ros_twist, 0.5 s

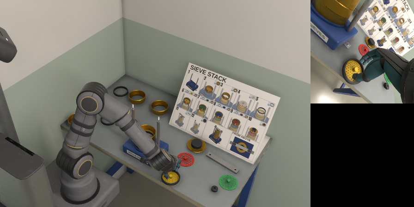R 315 -247 35, 0 0 -100, 100 0 0, 40, tips 13 13 104, 18 65 105, 3 67 105. Base. Camera -506 -713 1207, 63 42 -65, 56 -83 1

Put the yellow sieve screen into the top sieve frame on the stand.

twist: {linear: {x: 0.000, y: 0.000, z: 0.000}, angular: {x: 0.00, y: 0.00, z: 0.00}}
gripper: {position: 0.033}
thumb: {thumb_x: -0.002, thumb_y: -0.009, thumb_z: 0.001}
index: {index_x: 0.000, index_y: 0.004, index_z: 0.001}
middle: {middle_x: 0.000, middle_y: -0.002, middle_z: 0.003}
cmd_vel: {linear: {x: 0.000, y: 0.000}, angular: {z: 0.000}}
